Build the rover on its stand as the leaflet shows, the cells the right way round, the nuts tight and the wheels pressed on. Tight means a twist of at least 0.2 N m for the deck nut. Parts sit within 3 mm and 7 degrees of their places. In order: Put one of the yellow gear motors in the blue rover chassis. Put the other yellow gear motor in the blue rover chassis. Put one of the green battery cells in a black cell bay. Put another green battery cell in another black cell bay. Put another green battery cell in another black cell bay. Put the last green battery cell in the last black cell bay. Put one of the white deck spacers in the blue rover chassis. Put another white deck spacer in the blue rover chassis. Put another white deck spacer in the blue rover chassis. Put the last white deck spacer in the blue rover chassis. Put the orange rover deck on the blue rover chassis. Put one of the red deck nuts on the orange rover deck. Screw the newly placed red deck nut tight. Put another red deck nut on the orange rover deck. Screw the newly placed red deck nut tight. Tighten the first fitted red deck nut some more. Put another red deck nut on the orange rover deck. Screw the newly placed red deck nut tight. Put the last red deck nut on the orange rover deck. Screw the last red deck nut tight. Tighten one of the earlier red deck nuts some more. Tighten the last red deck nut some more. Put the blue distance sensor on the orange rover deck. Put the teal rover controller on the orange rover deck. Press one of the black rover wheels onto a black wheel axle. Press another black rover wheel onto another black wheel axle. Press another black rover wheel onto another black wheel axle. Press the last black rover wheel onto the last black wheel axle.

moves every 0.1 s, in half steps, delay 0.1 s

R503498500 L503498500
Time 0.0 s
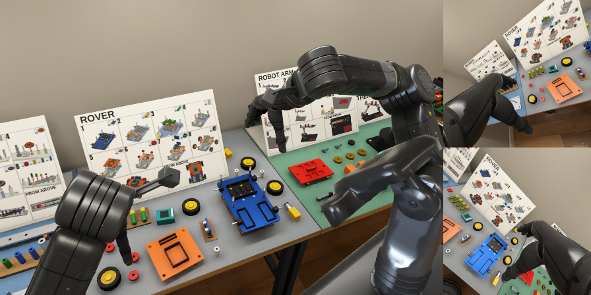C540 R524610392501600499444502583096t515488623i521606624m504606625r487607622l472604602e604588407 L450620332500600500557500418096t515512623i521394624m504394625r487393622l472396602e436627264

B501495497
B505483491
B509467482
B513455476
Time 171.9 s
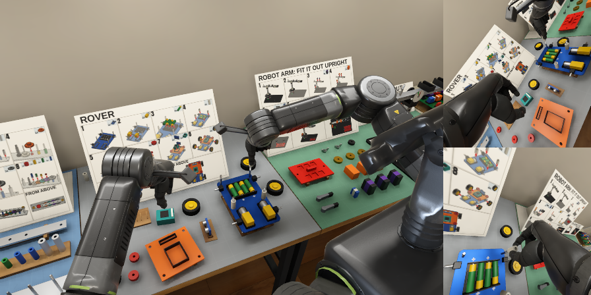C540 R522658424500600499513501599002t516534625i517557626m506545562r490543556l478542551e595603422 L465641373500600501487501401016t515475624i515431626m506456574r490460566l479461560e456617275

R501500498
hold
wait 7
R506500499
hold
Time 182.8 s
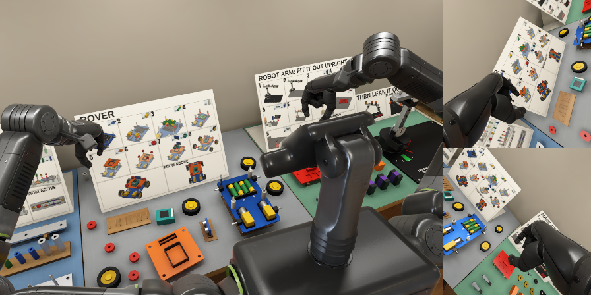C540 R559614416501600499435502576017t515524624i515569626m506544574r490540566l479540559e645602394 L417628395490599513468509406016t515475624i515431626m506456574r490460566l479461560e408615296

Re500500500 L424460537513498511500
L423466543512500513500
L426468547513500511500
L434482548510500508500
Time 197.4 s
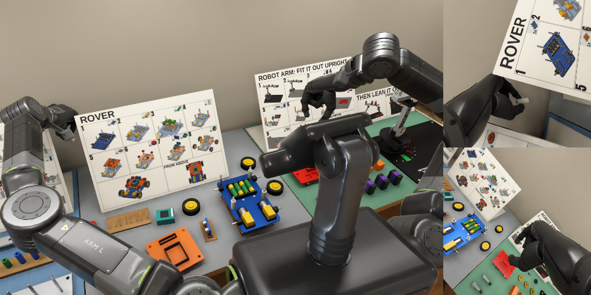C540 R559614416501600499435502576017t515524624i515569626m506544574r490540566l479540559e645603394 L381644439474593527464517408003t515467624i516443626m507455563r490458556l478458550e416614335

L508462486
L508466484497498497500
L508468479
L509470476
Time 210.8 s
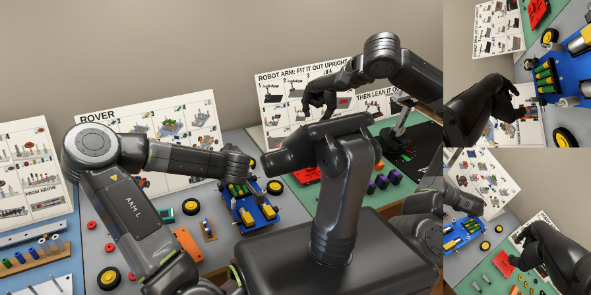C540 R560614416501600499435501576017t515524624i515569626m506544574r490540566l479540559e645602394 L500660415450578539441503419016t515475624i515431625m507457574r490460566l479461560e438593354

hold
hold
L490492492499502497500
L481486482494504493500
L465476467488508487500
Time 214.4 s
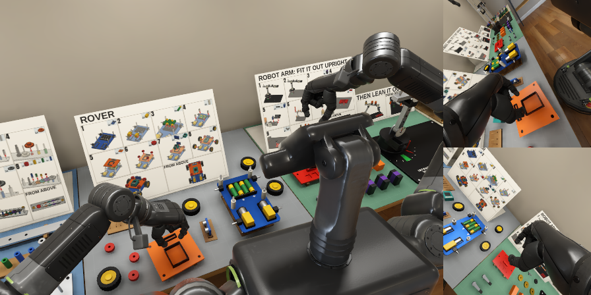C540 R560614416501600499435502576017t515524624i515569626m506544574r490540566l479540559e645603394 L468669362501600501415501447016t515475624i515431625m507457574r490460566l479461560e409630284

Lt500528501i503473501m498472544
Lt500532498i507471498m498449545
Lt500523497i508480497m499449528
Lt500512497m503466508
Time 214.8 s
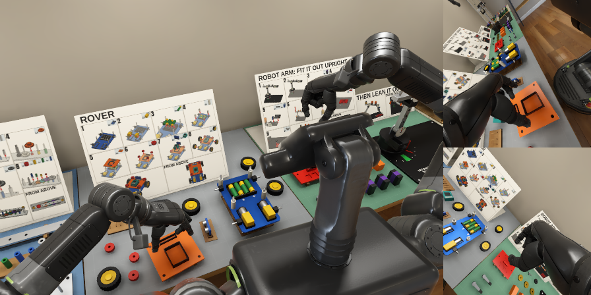C540 R560614416501600499435502576017t515524624i515569626m506544574r490540566l479540559e645603394 L468669362501600501415501447079t515505625i520400626m504422623r490460566l479461560e409630284

Lm502481500
hold
Lt500497501i501502500m501504500
L500502500t500491501i500508500m500512500
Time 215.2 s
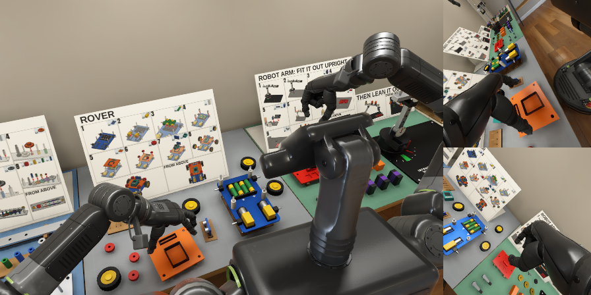C540 R560614416501600499435502576017t515524624i515569626m506544574r490540566l479540559e645603394 L468669362501600501415501447096t515512623i523396625m506395625r490460566l479461560e409630284

L500506500t500489501i500511500m500512500
L500516500t500488500m500511500
L501524498t500489500i500508499m500505500
L501528498t500494500i500504500m500505500
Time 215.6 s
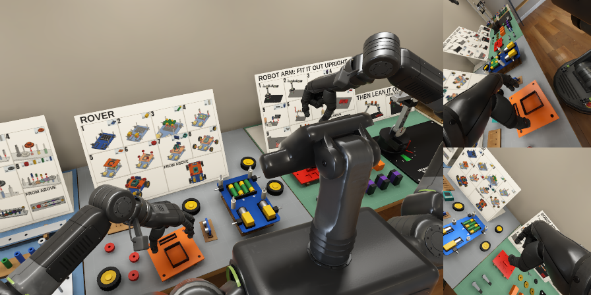C540 R560614416501600499435502576017t515524624i515569626m506544574r490540566l479540559e645603394 L468671362501600501415501447075t515499624i523408625m506410625r490460566l479461560e409630284

L499530497499498502500t500494500i500505500m500504500
L500526500t500497500i500501500m500502500
L500524500t500493500i500503500m500503499r500500498l500499498
L500518500t500499500i500501500m500501500r500499500l500499500
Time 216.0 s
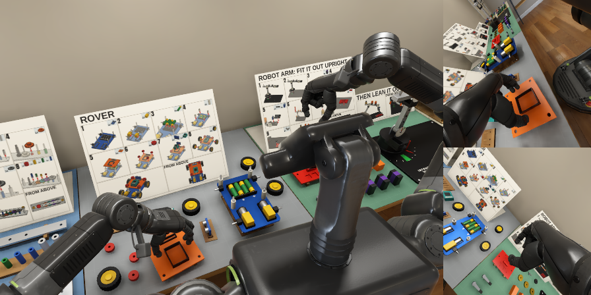C540 R560614416501600499435502576017t515524624i515569626m506544574r490540566l479540559e645603394 L468677362500600500415500447064t515492624i523413625m506414625r490460566l479461560e409631283

L501514498t500495500i500503500m500503500r500500499l500500499
L501508498t500501500i500501500m500500501r500500501l500500501
L502506501
Lm500499500l500500501
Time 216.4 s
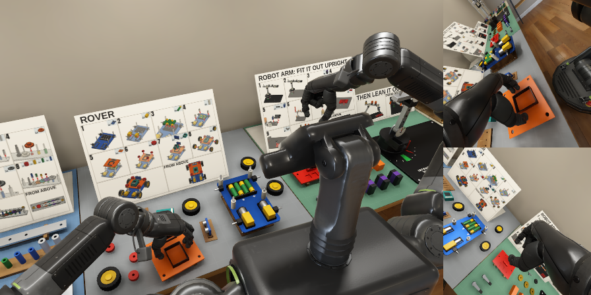C540 R560614416501600499435502576017t515524624i515569626m506544574r490540566l479540559e645603394 L468680361500600500416500447058t515489624i523415625m506416626r490460565l479461559e409632283

hold
hold
L501498498
hold
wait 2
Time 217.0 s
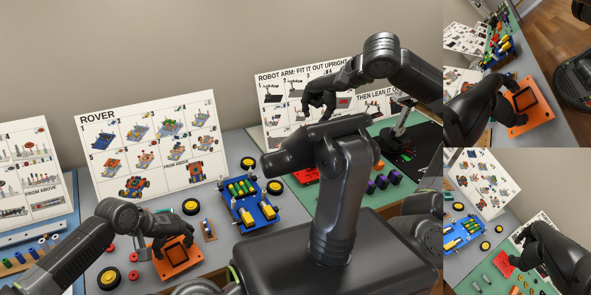C540 R560614416501600499435502576017t515524624i515569626m506544574r490540566l479540559e645603394 L468680362500600500416500447060t515490624i523415625m506415625r490460566l479461560e409632283

hold
L502500501
L502502501
L502504501
L502502501
hold
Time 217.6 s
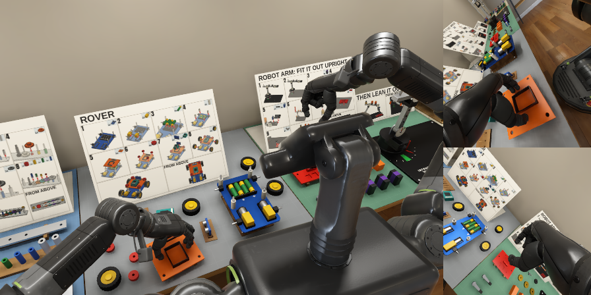C540 R560614416501600499435502576017t515524624i515569626m506544574r490540566l479540559e645603394 L468681362500600500416500446060t515490624i523415625m506415625r490460566l479461560e409632283

L502500501
hold
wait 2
Lt500497500i500503500m500503500
Lt500495500i500505500m500505500
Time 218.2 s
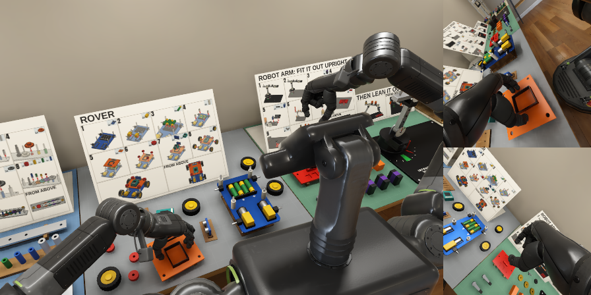C540 R560614416501600499435502576017t515524624i515569626m506544574r490540566l479540559e645603394 L468681362500600500416500446060t515490624i523415625m506415625r490460566l479461560e409631284

Lm500505500
Lt500496500i500505500m500505500
Lt500496500i500505500m500505500
Lt500496500i500505500m500505500
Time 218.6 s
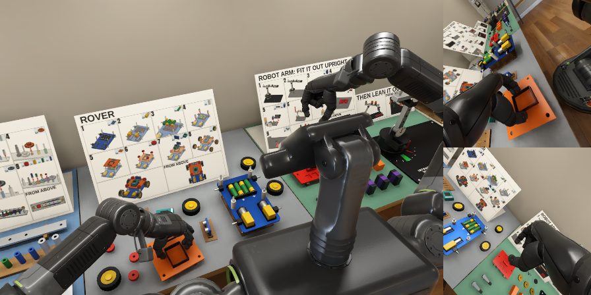C540 R560614416501600499435502576017t515524624i515569626m506544574r490540566l479540559e645603394 L468681362500600500416500447050t515486624i523420625m506421625r490460566l479461560e409631284

Lt500496500i500505500m500505500
Lt500501500i500505500m500505500
Lt500497500i500501500m500502500
Lt501490498i500503499m500503498r500500498l500500498
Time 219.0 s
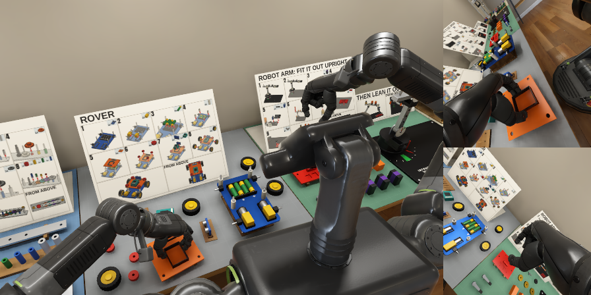C540 R560614416501600499435502576017t515524624i515569626m506544574r490540566l479540559e645603394 L468681362500600500416500447044t515484625i523426625m506425626r490460566l479461560e409631284

Lt501482497i500505499m500505498r500500497
Lt501481497i500507499m500507498l501500497
Li499509499m500509498r500500497l501499497
Lt501483497m500510498r500500497
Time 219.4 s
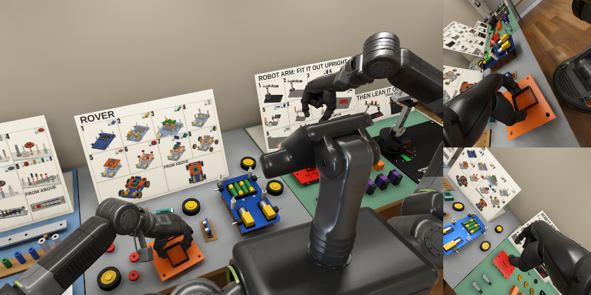C540 R560614416501600499435502576017t515524624i515569626m506544574r490540566l479540559e645603394 L468681362500600500416500447041t515481624i524425625m506425625r490460563l479461557e409631284

Li499510498l500500498
L500496500r500500497l500500498
L500490500
L500482500i499509498r500499497l500499498
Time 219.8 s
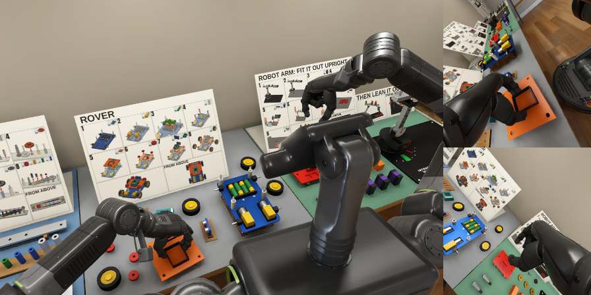C540 R560614416501600499435502576017t515524624i515569626m506544574r490540566l479540559e645603394 L468681362500600500416500447041t515482624i524426625m506426626r490460560l479460554e409631284

L501472498
L500460500
L503448499r499499498l500499498
L504442500
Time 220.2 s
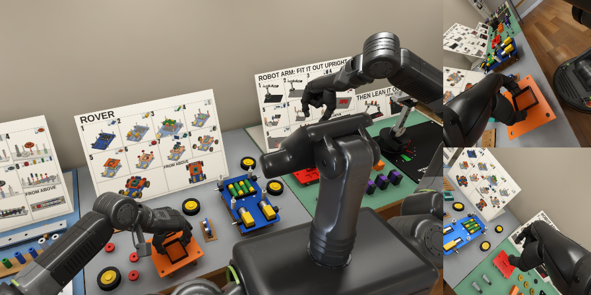C540 R560614416501600499435502576017t515524624i515569626m506544574r490540566l479540559e645603394 L468675362500600500416500446041t515482624i524426625m506426626r490459558l479459553e409631284

L510442502
L515444510r500498499
Re500500500 L524450522500502500500e495460541
L534456535500504500500
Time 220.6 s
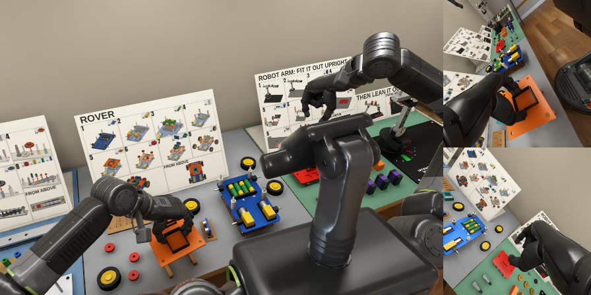C540 R560614416501600499435502576017t515524624i515569626m506544574r490540566l479540559e645603394 L470664363500600501416500447041t515482624i524426625m506426626r490458556l478458551e408628286

L543464544500506500500
L553470552500506500500
L555474553500506500500e511438583
Re501498498 L557476552
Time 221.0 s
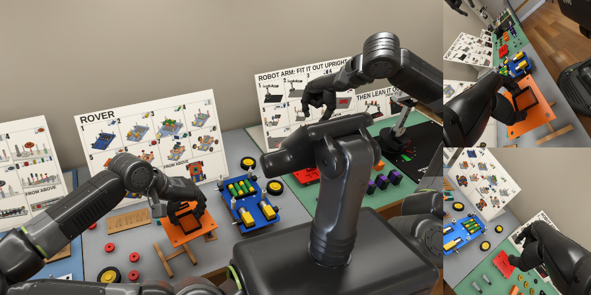C540 R560614416501600499435502576017t515524624i515569626m506544574r490540566l479540559e645602394 L479658372500600500413500450041t515482624i524426625m506426626r490457556l478458551e408618300

R501498498 L555474551503504499500
L553474551503506499500
L551482550501506498500
L553486552500506500500
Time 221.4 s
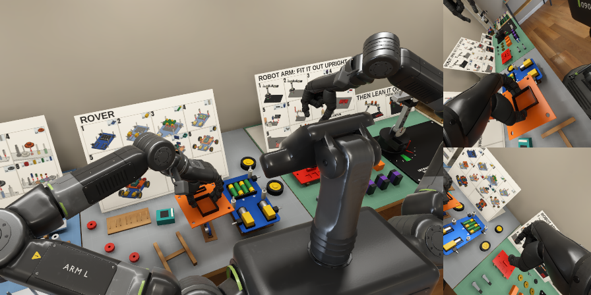C540 R560614416501600499435502576017t515524624i515569626m506544574r490540566l479540559e645602394 L489653383500600500412500453041t515482624i524426625m506426626r490457556l478458551e412606316

L551494550502506501500
L550498547502506501500
L549502545
L549502545501504498500
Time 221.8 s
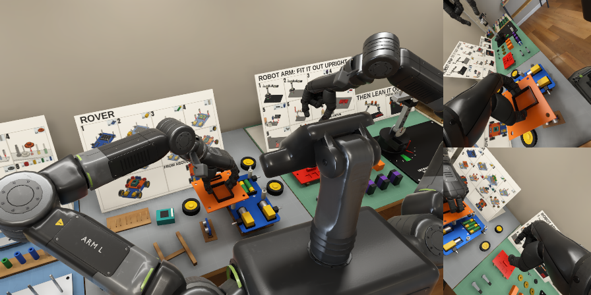C540 R560614417501600499435502576017t515524624i515569626m506544574r490540566l479540559e645602394 L499653393499600500410500457041t515482624i523426625m506426626r490457556l478458551e418601331

L551502545501506498500e538488562
L548502547
L545504545502506501500
L542504540
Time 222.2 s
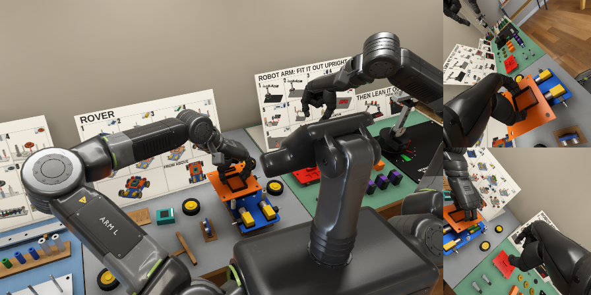C540 R560614416501600499435502576017t515524624i515569626m506544574r490540566l479540559e645602394 L509654402500600500409500459041t515482624i523426625m506426626r490457556l478458551e426599343

L533506530502504501500
L523510518
L512514509e511502515
L504516501501500498500
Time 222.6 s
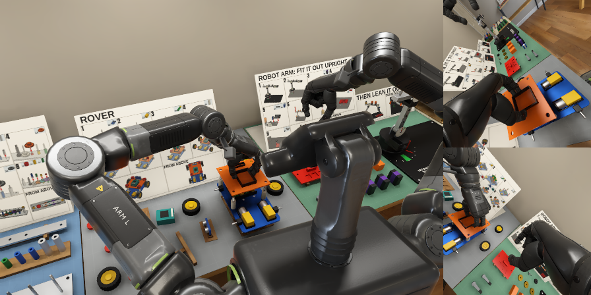C540 R560614417501600499435502576017t515524624i515569626m506544574r490540566l479540559e645602394 L516656408499600501408500462041t515482624i523426625m506426626r490457556l478458551e432599352

L500514500
L499512497
L498504499
hold
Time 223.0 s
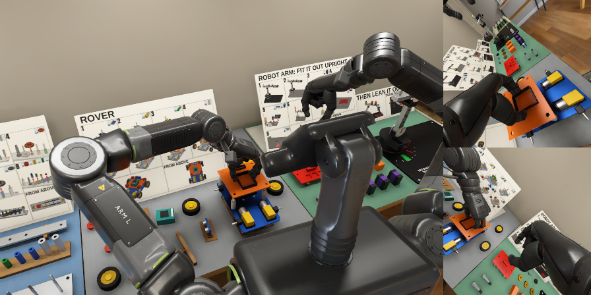C540 R560614416501600499435502576017t515524624i515569626m506544574r490540566l479540559e645602394 L516659408500600501408500462041t515482624i523426625m506426626r490457556l478458551e432600353

hold
L499498497
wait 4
L498496495
hold
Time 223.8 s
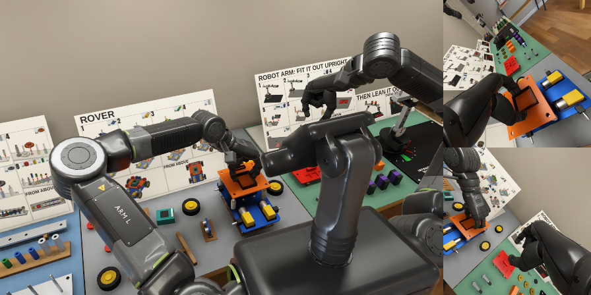C540 R560614416501600499435502576017t515524624i515569626m506544574r490540566l479540559e645602394 L516659409500600501408500462041t515482624i523426625m506426626r490457556l478458551e432601353

hold
hold
L498500499
hold
L498502499
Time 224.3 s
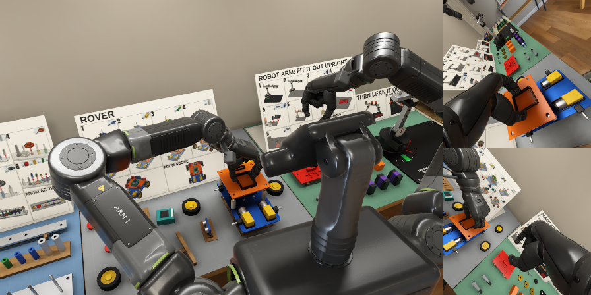C540 R560614416501600499435502576017t515524624i515569626m506544574r490540566l479540559e645602394 L516659408500600501408500462041t515482624i523426625m506426626r490457556l478458551e432601352

L499502497
L499502497
L499502497
hold
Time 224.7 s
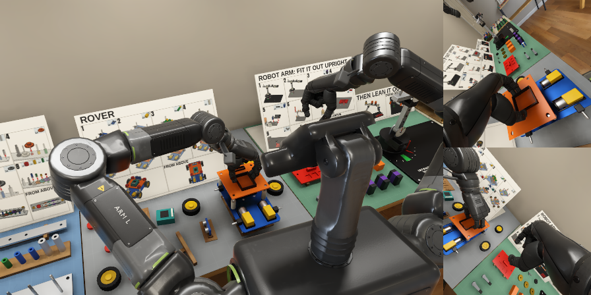C540 R560614416501600499435502576017t515524624i515569626m506544574r490540566l479540559e645602394 L515660408500600501408500462041t515482624i523426625m506426626r490457556l478458551e432601353

hold
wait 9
L498500499
hold
L498502499
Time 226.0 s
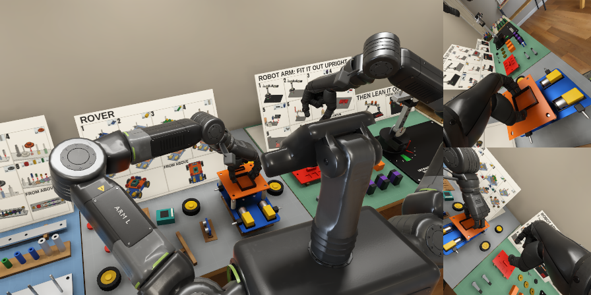C540 R560614416501600499435502576017t515524624i515569626m506544574r490540566l479540559e645602394 L515660409500600501408500462041t515482624i523426625m506426626r490457556l478458551e432601353

L499502497
L499504497
L500502496
L499502497
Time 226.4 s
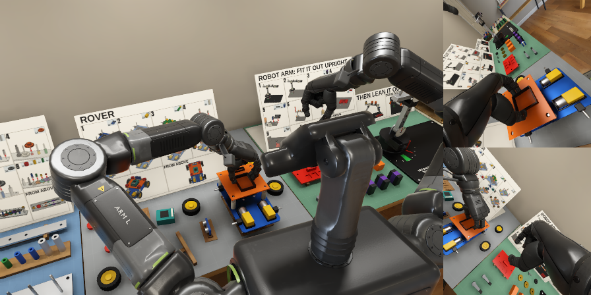C540 R560614416501600499435502576017t515524624i515569626m506544574r490540566l479540559e645602394 L515661409500600501408500462041t515482624i523426625m506426626r490457556l478458551e431602353

L499502497
L499504497
L499506497e504496501
L499508497
